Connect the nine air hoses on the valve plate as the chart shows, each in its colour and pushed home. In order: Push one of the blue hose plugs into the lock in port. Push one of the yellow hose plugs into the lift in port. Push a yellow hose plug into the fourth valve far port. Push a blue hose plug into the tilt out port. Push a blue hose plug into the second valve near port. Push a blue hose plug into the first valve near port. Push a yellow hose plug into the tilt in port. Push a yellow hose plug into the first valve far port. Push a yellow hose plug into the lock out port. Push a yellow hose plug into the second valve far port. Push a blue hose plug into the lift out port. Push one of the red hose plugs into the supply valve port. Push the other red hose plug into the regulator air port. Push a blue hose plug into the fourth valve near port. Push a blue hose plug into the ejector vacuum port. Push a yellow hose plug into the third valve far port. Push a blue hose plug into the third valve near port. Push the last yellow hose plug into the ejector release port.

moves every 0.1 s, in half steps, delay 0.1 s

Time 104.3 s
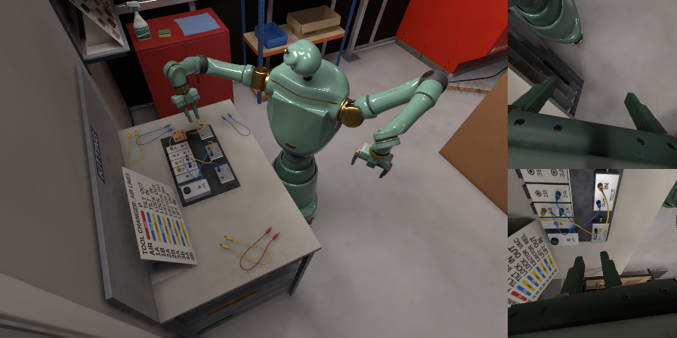C554 R435720484526590466580500561027e438700568 L618728418505599513584503445110e664653457

B500500456
B500500449
B500500442
B500500435
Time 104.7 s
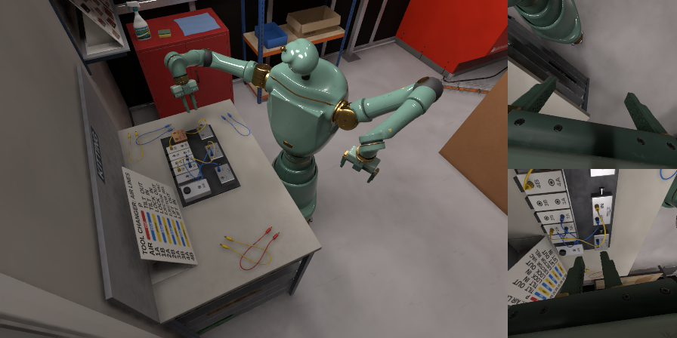C554 R431720500522590463586500551027e443700582 L605728413507599513577503436110e656653448

B500500430
B500500425
B500500421
B500500418
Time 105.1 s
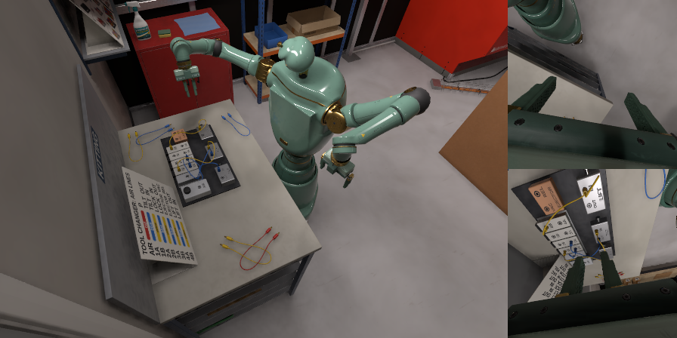C554 R428720529514590460594500533027e456700607 L581728409509599511562503422110e638653433

B500500416
B500500415
B500500414
B500500414
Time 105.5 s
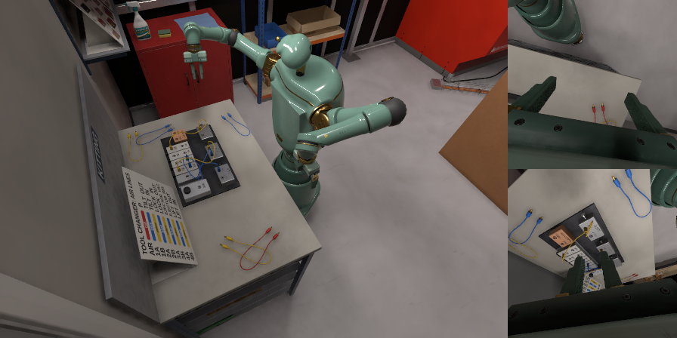C554 R433720569503590457600500506027e485700639 L549728412512599508539503408110e606653418

B500500415
B500500417
B500500420
B500500424
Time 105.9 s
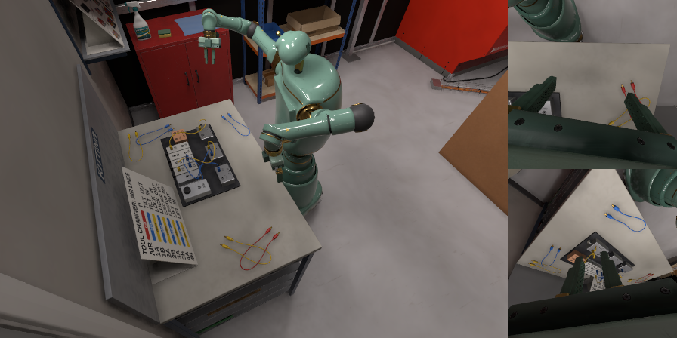C554 R447720602492590458598500482027e514700657 L521728422514599505515503401110e579653414

B500500429
B500500434
B500500439
B500500446
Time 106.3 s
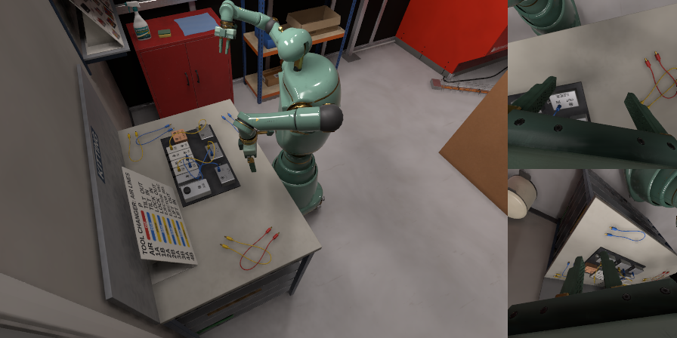C554 R462720624485590460593500464027e534700664 L502728433514599502497503400110e561653414

B500500453
B500500461
B500500469
B500500477
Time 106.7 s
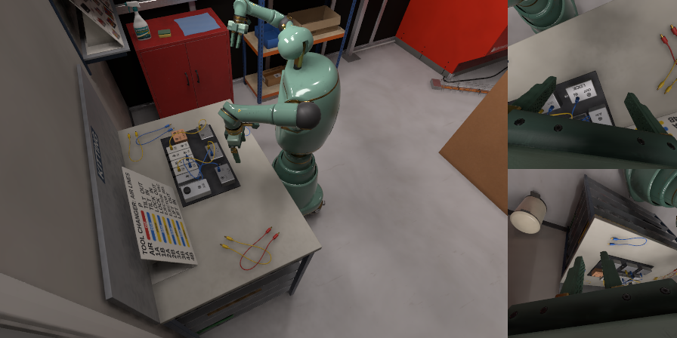C554 R478720639479590463587500450027e557700669 L489728445514599500482503402110e543653418

B500500485
hold
hold
hold
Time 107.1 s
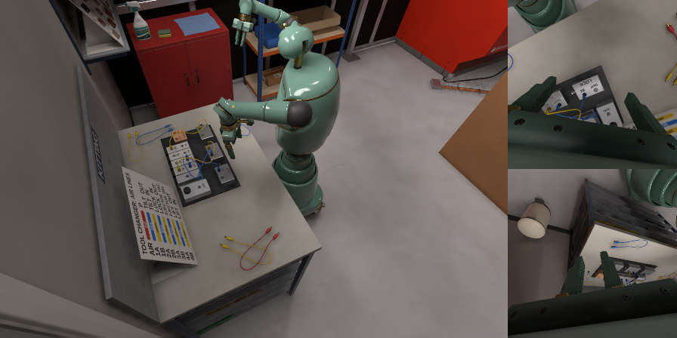C554 R482720643477590464585500447027e560700669 L486728448514599500479503402110e540653419

E506500
E523500
E551500
E582500
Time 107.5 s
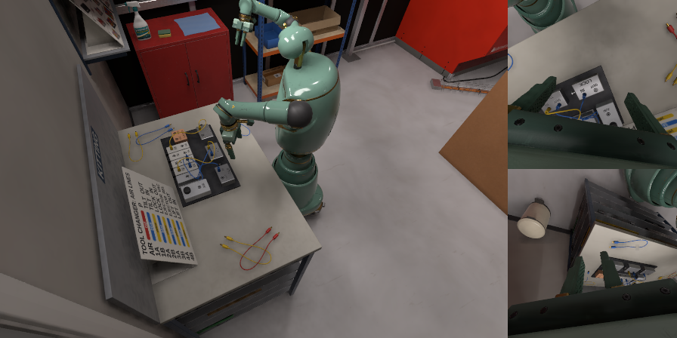C554 R482720643477590464585500447027e560700669 L486728448514599500479503402110e540653419

E612500
E637500
E656500
E666500
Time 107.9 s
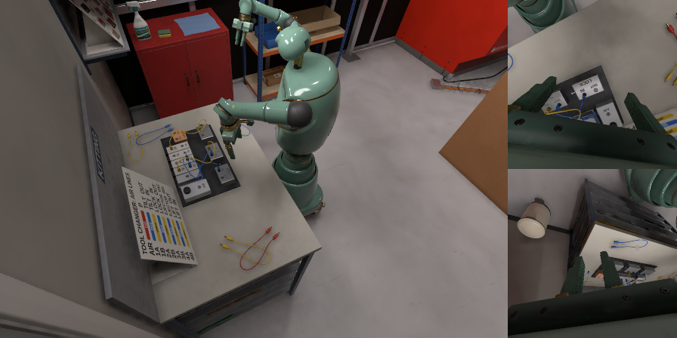C554 R482720643477590464585500447027e560700669 L486728448514599500479503402110e540653419

E668500
E661500
E646500
E624500
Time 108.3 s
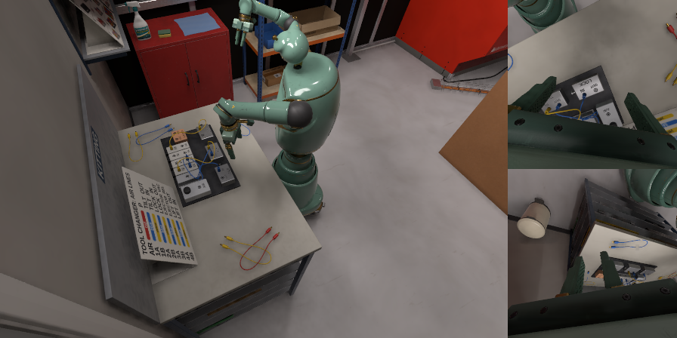C554 R482720643477590464585500447027e560700669 L486728448514599500479503402110e540653419

E596500
E562500
hold
hold
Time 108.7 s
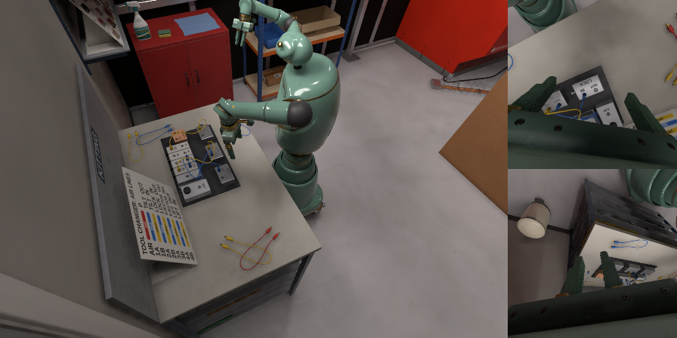C554 R482720643477590464585500447027e560700669 L486728448514599500479503402110e540653419

hold
hold
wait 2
L501500498500498500500
L500502490500488503500e510512487
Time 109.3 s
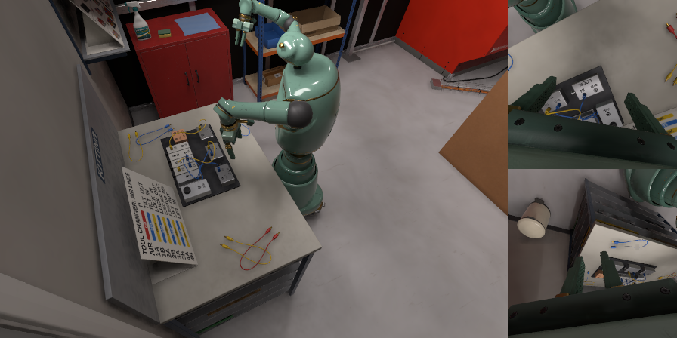C554 R482720643477590464585500447027e560700669 L486728448514599500479503402110e540653419

L498504476499476507500e521526473
L498508458500458513500e537542463
L496512444502442517460e551544464
L495516438505434519460e557536476
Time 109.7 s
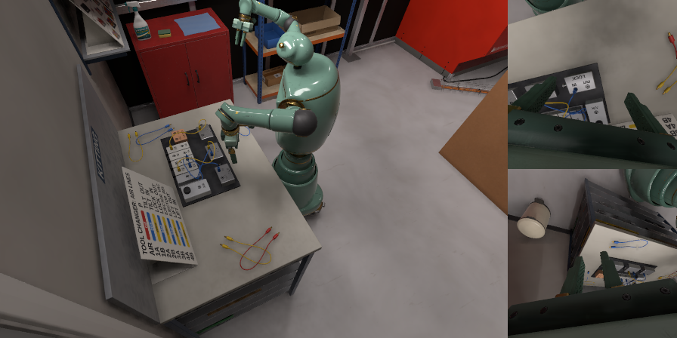C554 R482720643478590464585500447027e560700669 L485730442508600503501503400107e544658414

L495516435506430518460e559536480
L493516434509430517460e555532487
L493518434512430517463e551532489
L494520432515430514500e547532491
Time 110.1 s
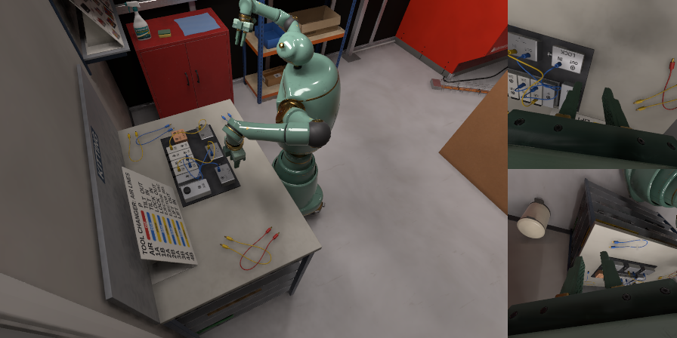C554 R482720643477590464585500447027e560700669 L483734427490599510553514417028e559668409

L496522434517430514500e541526496
L495524435520432513500e536518503
L495522435521432512500e530512503
L494524432524434511500e526526495
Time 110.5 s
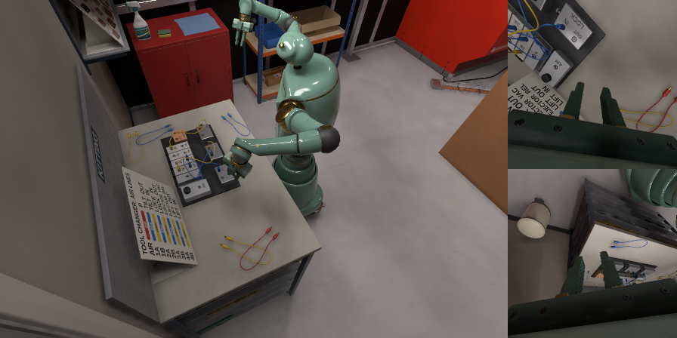C554 R482720643478590464585500447027e560700669 L482738416476596516582528450028e565672408

L495526435527436511500e526538490
L495530435531436509500e519536489
L494532437532436507500e512528491
L494534437535438507500e507528491
